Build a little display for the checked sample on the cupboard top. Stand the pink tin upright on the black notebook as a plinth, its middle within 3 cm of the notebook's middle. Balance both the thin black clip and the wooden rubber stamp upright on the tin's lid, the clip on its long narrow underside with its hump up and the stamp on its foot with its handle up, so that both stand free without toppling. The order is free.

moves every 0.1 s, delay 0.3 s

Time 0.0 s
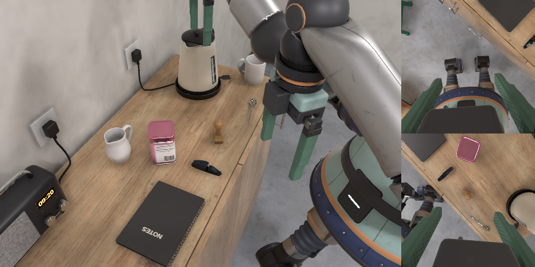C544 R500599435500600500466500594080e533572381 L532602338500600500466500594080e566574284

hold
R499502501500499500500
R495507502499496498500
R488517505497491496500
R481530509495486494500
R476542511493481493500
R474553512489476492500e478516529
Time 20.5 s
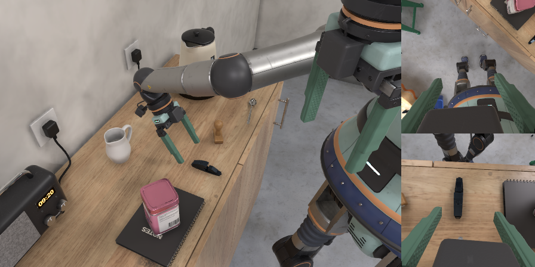C544 R494675409545586475454499411080e516594384 L539575319500600500466500594080e581540267

hold
hold
R505508498500500500462
R510516497
R514523496500499500500
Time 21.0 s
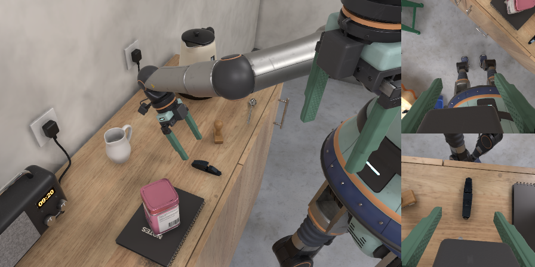C544 R496675412545587479457500410080e517593382 L539575319500600500466500594080e581540267

R514525495
R513523495
R510519496
R508515497
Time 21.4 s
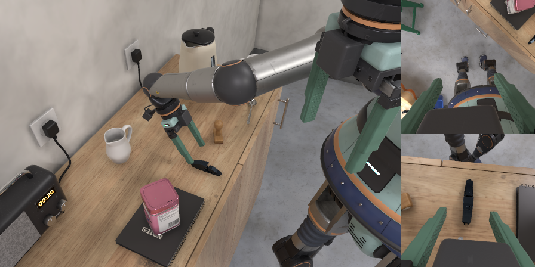C544 R500681411545587479458500409061e518596380 L539575319500600500466500594080e581540267

R505511498
R503507498
hold
hold
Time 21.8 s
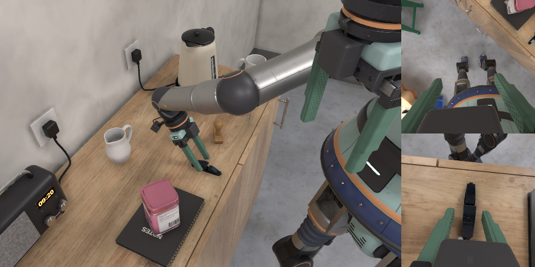C544 R505690409545587479458500409042e520601378 L539575319500600500466500594080e581540267

hold
R500499500500500500471
hold
hold
hold
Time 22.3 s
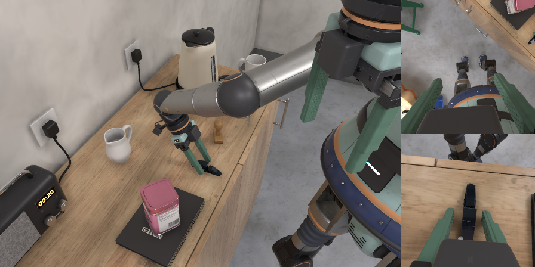C544 R505692408545587479458500409042e520601378 L539575319500600500466500594080e581540267

hold
hold
R500494501500500500492
R499482501
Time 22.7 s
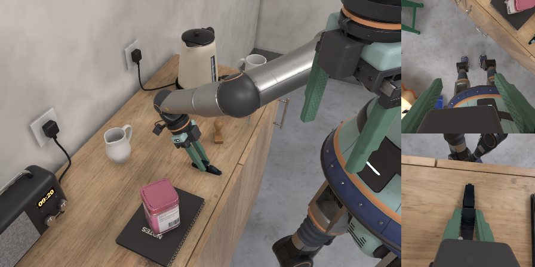C544 R505691408545587479458500409019e520601378 L539575319500600500466500594080e581540267

R498469499
R496459494
R491457487500503500500
R485462478500509499500
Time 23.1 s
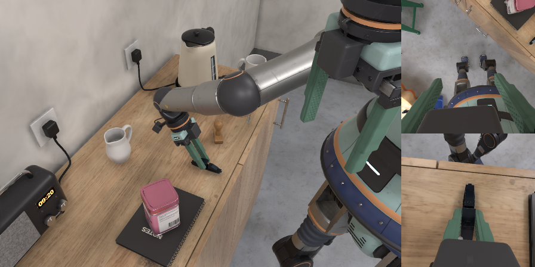C544 R505686409545587479458500409018e520597376 L539575319500600500466500594080e581540267

R480467471500514499500
R476473465500515500500e503481496
R474477462500516500500e503478499
R473479461500516500500e503482499
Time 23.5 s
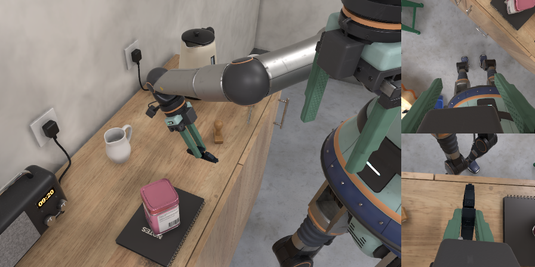C544 R501671403543587476452500412018e521589373 L539575319500600500466500594080e581540267

R472478460499516500500
R472479460499515500500
R472481460500515500500
R471483460500515500500
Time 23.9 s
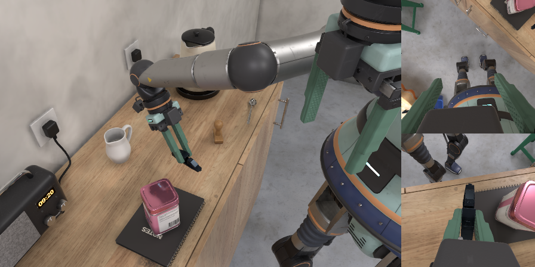C544 R490660387537587467433500426018e523580371 L539575319500600500466500594080e581541267

R475491465499514501500
R481501475499512501500
R488510484500509500500
R495517493
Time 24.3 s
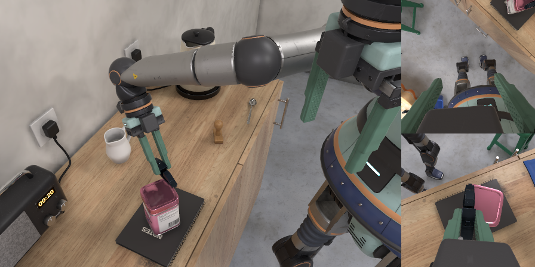C544 R476651368528587459417500444018e524578371 L539575319500600500466500594080e581540267

R498516498
R500509500
hold
hold
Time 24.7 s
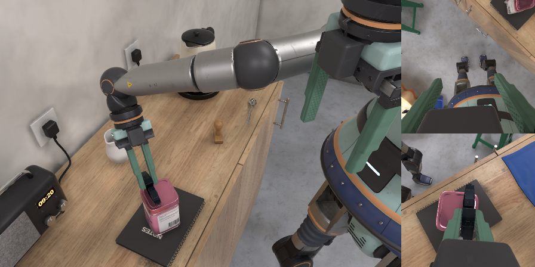C544 R472656362523587456412500453018e523581371 L539575319500600500466500594080e581540267

hold
R500501500
R500503500
R500505500
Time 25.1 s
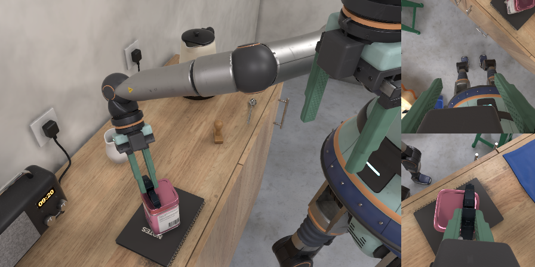C544 R472657362523587456412500453018e523581371 L539575319500600500466500594080e581540267

R500505500
R500505500
R500504500
R500504500
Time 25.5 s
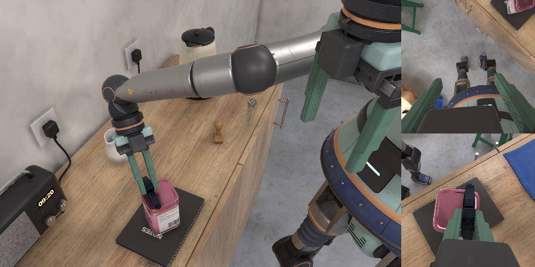C544 R472658362523587456412500453018e522582371 L539575319500600500466500594080e581540267

R500500500
hold
hold
hold
hold
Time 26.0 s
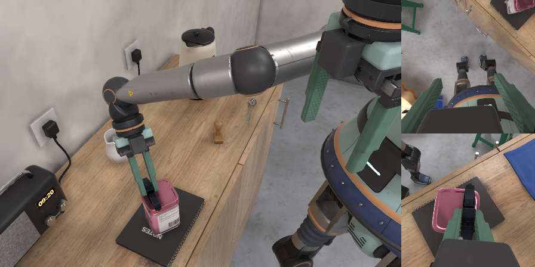C544 R472659362523587456412500453018e522583372 L539575319500600500466500594080e581540267

hold
R500500500500500500537
hold
hold
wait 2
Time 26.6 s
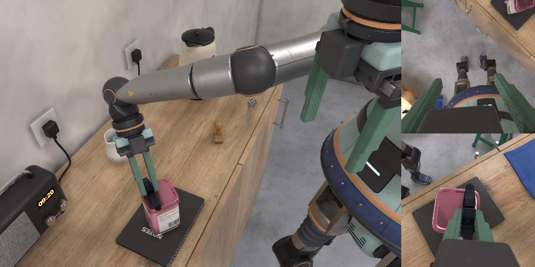C544 R472659362523587456412500453021e522583372 L539575319500600500466500594080e581540267

hold
hold
R498494504
R495485509
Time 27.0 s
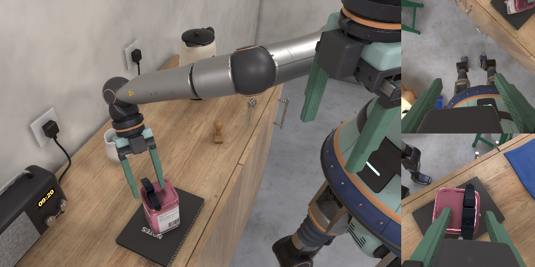C544 R472659362523587456412500453055e522583372 L539575319500600500466500594080e581540267

R495478514500501500500
R497475518499503500500
R505473524498506500500
R514473530497509500500
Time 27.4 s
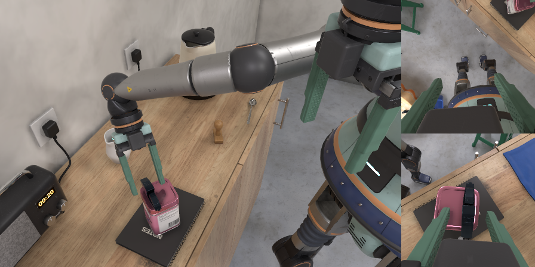C544 R471656363523587456412500453055e522582373 L539575319500600500466500594080e581540267

R521480535497512500500
R525490540496513499500
R526501543496512499500
R526508543497511499500
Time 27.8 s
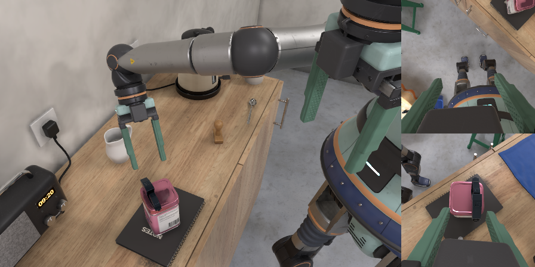C544 R473645374519586452408498461055e523573373 L539575319500600500466500594080e581540267

R526513541497511499500
R525515541497512499500
R525516542497512500500
R524516542496512500500
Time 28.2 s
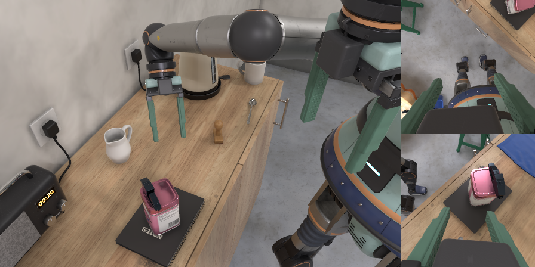C544 R484644392509583445402497479055e523568376 L539575319500600500466500594080e581540267

R524516542496512499500
R525516542497512499500
R525515541497511500500
R525515541497512500500e491508548
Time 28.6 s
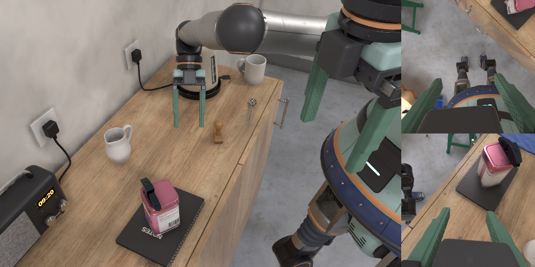C544 R496651412497579438400496500055e516572391 L539575319500600500466500594080e581540267

R524515541497512499500e496501555
R524516541497512499500e500506555
R524516541496512500500
R523514539497511500500
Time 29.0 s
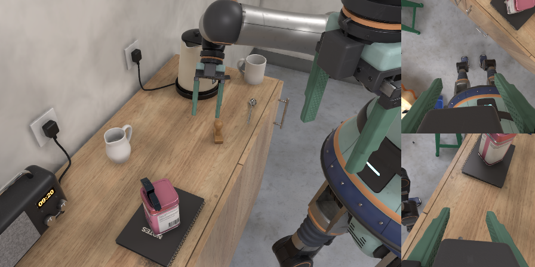C544 R506657428487576436401497516055e512575405 L539575319500600500466500594080e581540267

R520512534498509500500
R515509526498508500500e509508533
R509506515e507502521
Re503499508
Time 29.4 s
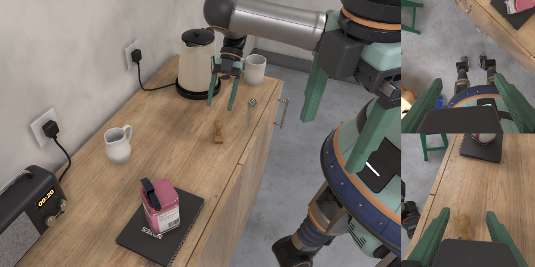C544 R516664445476572435406499534055e513580429 L539575319500600500466500594080e581541267

R500500501
hold
R500500500
R498506495
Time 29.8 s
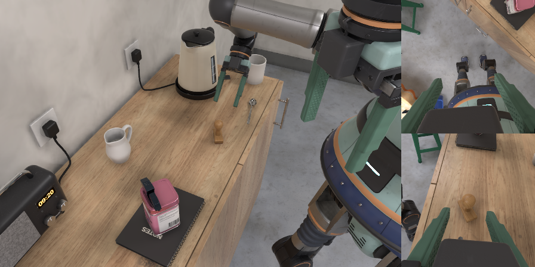C544 R521666453471571436408499540055e516582439 L539574319500600500466500594080e581541267

R496513489
R493519484
R491523480
R491522480
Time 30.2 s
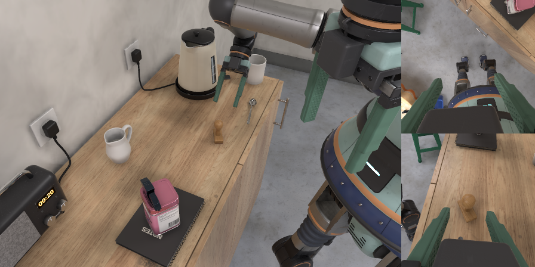C544 R520668451471571436408499540055e516582438 L539575319500600500466500594080e581541267

R492518483500501499500
R494514487
R495511490500500500500
R497507493
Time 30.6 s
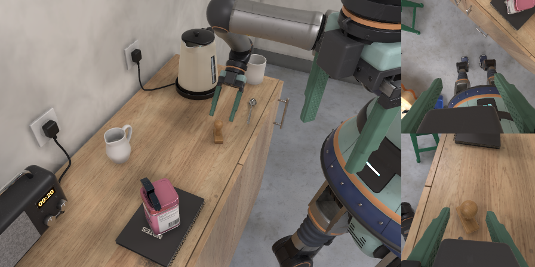C544 R516677443471571436408500540055e514586434 L539575319500600500466500594080e581541267

hold
hold
R500500500500500500460
R500500500500500500460
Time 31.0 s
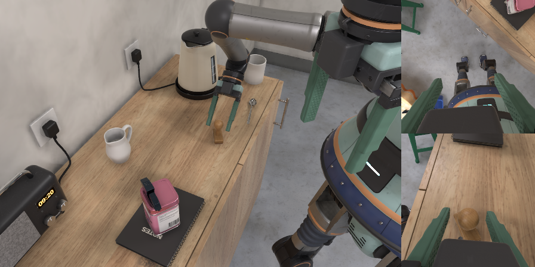C544 R515681439472571436409500540055e514587433 L539575319500600500466500594080e581541267

R500500500500500500460
R500500500500500500460
R500500500500500500462
hold
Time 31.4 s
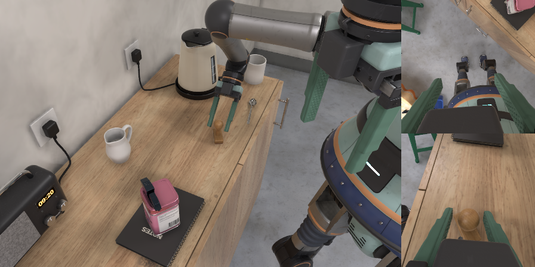C544 R515681439472571436409500540042e514587433 L539575319500600500466500594080e581541267

R500499500
R500491500
R500479499
R496469490500499500500
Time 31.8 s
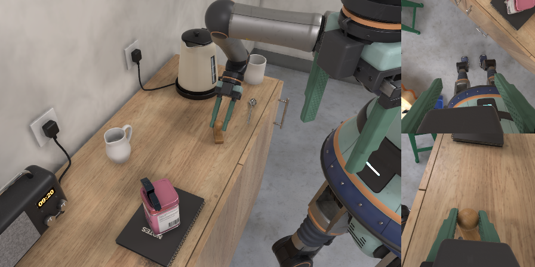C544 R515681439472571436409500540030e514587433 L539575319500600500466500594080e581541267

R492463480500497500500
R487466469500495500500
R483473460499494500500
R481479455499493500500
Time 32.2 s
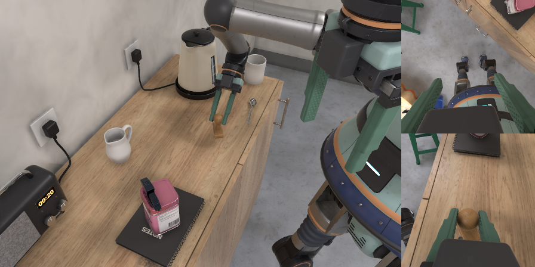C544 R513669435473571436408500539030e513577426 L539575319500600500466500594080e581541267

R481483454500493500500
R480484454500493500500
R479484453499493500500
R479484454499493500500
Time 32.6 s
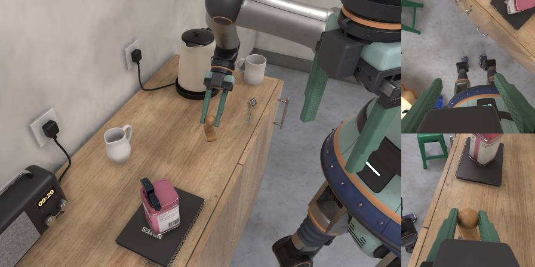C544 R506660419478571433405500531030e514568412 L539575319500600500466500594080e581541267

R480484454500493500500
R480484454500493500500
R479484453500493500500
R479485454500493500500
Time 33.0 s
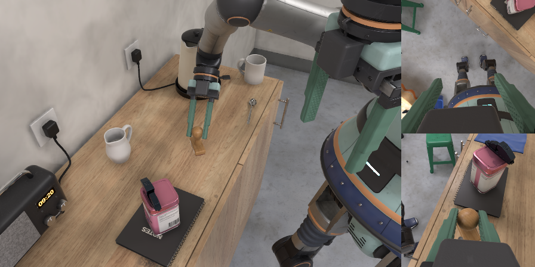C544 R497653399486571431402500521030e518561395 L539575319500600500466500594080e581541267

R480484453499494501500
R481487455499494501500
R481491458500494500500
R486501468500495500500
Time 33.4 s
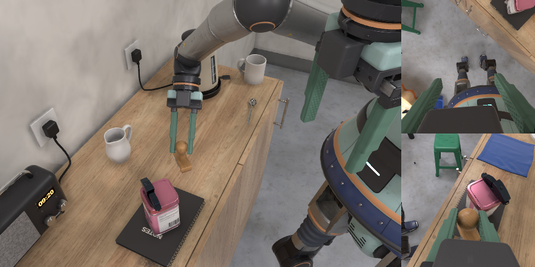C544 R488647379493572430400500510030e525557381 L539575319500600500466500594080e581541267

R492511482
R497512493499499500500
hold
R500501500
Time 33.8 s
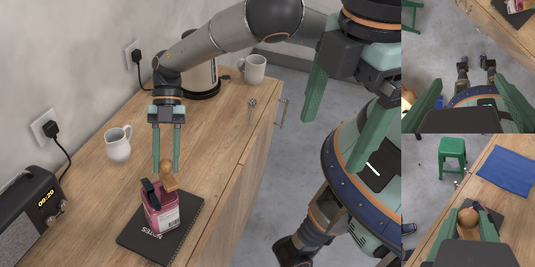C544 R481645363499571430400500502030e529558374 L539575319500600500466500594080e581541267

hold
hold
R500502501
R500504501
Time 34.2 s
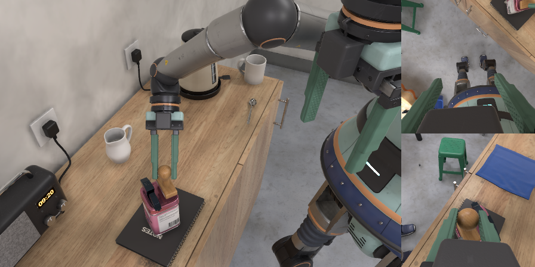C544 R481647362499571430400500501030e528560374 L539575319500600500466500594080e581541267

R499505500
R499505500
R500505500
R500505500
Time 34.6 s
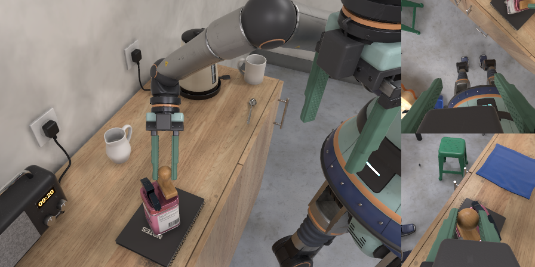C544 R481648362499571430400500501030e527561374 L539575319500600500466500594080e581541267

R500500500
hold
hold
hold
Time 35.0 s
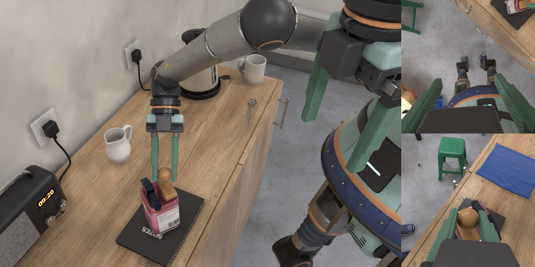C544 R481649362499571429400500501030e527562374 L539575319500600500466500594080e581541267

hold
hold
R500500500500500500530
hold
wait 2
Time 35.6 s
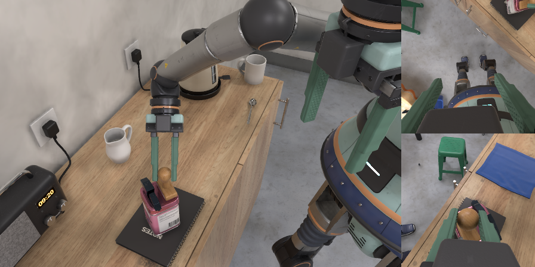C544 R481649362499571430400500501030e527561374 L539575319500600500466500594080e581541267

hold
hold
R500496503
R499490510
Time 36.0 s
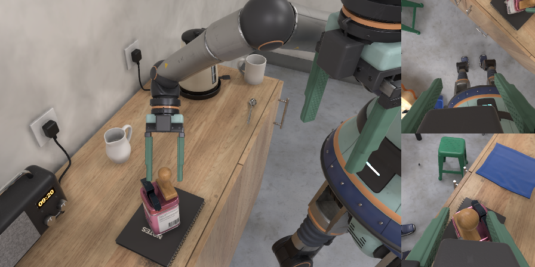C544 R481649362499571430400500501060e527561374 L539575319500600500466500594080e581541267

R498484516
R499480520
R504478521
R512476519
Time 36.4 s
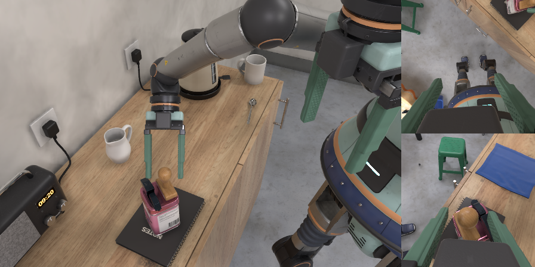C544 R480647364499571430400500501060e527560375 L539575319500600500466500594080e581541267

R521474518
R529473516
R530475514
R525481510
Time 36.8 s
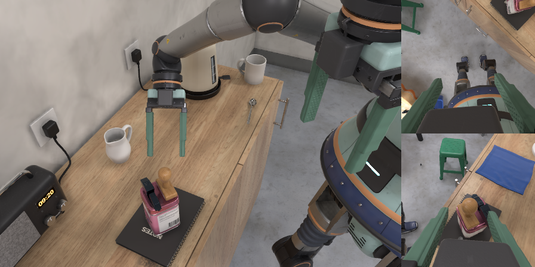C544 R482638373499571430400500502060e528554378 L539575319500600500466500594080e581541267

R517487507
R508495503
hold
hold
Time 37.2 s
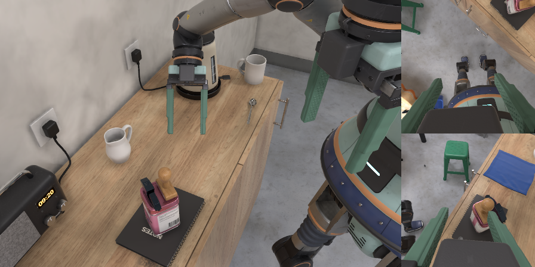C544 R495627379499571430400500502060e536545377 L539575319500600500466500594080e581541267

hold
hold
hold
hold
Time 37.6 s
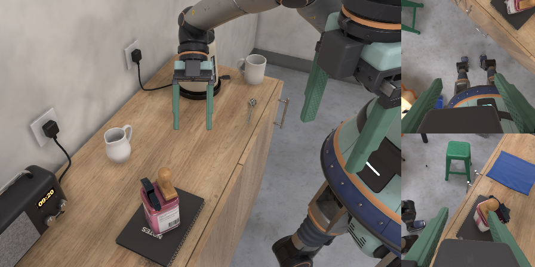C544 R496626379499571430400500501060e536545377 L539575319500600500466500594080e581541267

hold
hold
hold
hold
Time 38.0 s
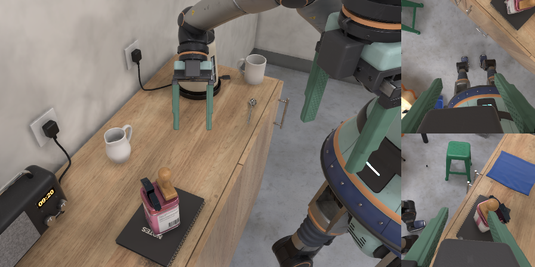C544 R496626379499571430400500501060e536545377 L539575319500600500466500594080e581541267

hold
hold
hold
hold
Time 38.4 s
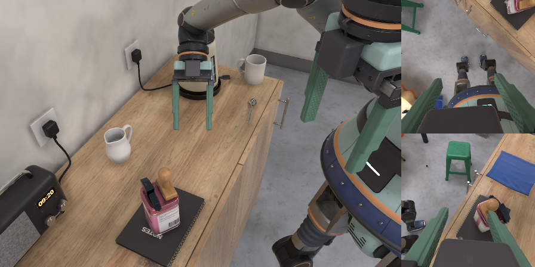C544 R496626379499571430400500501060e536545377 L539575319500600500466500594080e581541267

done
